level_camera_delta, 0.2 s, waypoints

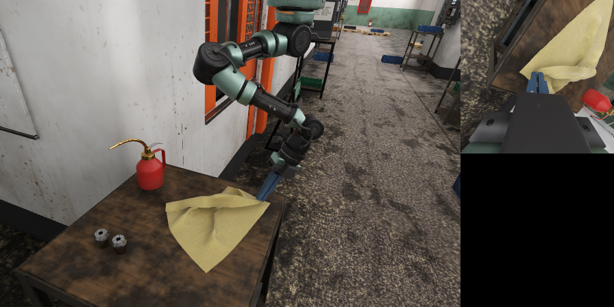R 118 503 614, -43 89 -11, -87 -45 -22, 2. Camera 1412, 3 51 86, 100 -5 0

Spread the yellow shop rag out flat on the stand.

R504503500499500502502
